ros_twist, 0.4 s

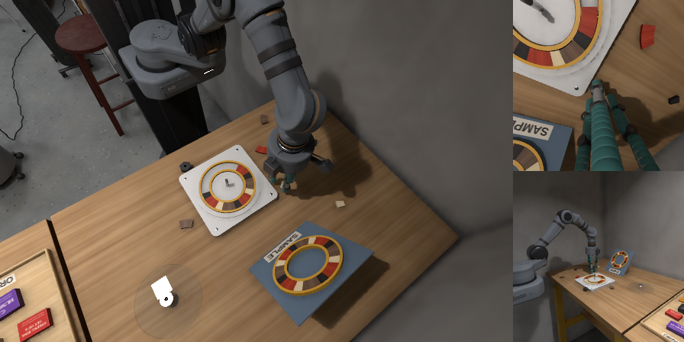R 583 85 33, 0 0 -100, -95 32 0, 33. Base. Camera 785 -159 681, -37 28 -89, 57 82 2

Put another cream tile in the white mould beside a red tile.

twist: {linear: {x: -0.002, y: 0.003, z: -0.005}, angular: {x: 0.00, y: 0.00, z: -0.25}}
gripper: {position: 0.033}
cmd_vel: {linear: {x: 0.000, y: 0.000}, angular: {z: 0.000}}
